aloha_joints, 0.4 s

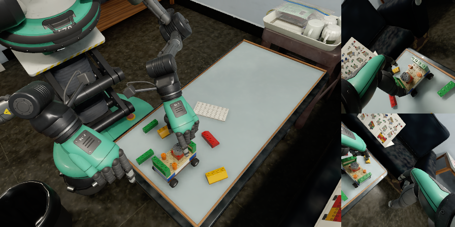R joints 71 52 -54 126 43 -76 43, 546 -111 237, 0 0 -100, 94 34 0, 51, tips 15 3 125, 15 93 127, 6 44 73, -10 40 65, -21 39 59. L joints 40 32 -39 120 16 -77 36, 534 83 136, 0 -2 -100, -97 24 -1, 53, tips 15 0 124, 15 -94 125, 6 -43 74, -10 -40 66, -21 -39 60. Torso joints 58. Camera 837 -146 699, -54 38 -76, 65 76 -8
[0.705, 0.563, -0.688, 2.095, 0.284, -1.343, 0.630, 0.55, 0.015, 0.000, 0.124, 0.015, -0.094, 0.125, 0.006, -0.043, 0.074, -0.010, -0.040, 0.066, -0.021, -0.039, 0.060, 1.233, 0.901, -0.950, 2.192, 0.754, -1.329, 0.753, 0.53, 0.015, 0.003, 0.125, 0.015, 0.093, 0.127, 0.006, 0.044, 0.073, -0.010, 0.040, 0.065, -0.021, 0.039, 0.059, 0.058]

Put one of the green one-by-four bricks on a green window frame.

[0.559, 1.067, -0.449, 2.130, 1.015, -0.959, 0.008, 0.55, 0.015, 0.000, 0.124, 0.015, -0.093, 0.125, 0.006, -0.044, 0.073, -0.010, -0.040, 0.065, -0.021, -0.039, 0.059, 1.148, 0.840, -1.089, 2.249, 0.743, -1.160, 0.490, 0.32, 0.016, 0.011, 0.125, 0.015, 0.084, 0.126, 0.006, 0.044, 0.073, -0.010, 0.040, 0.064, -0.021, 0.039, 0.058, 0.058]
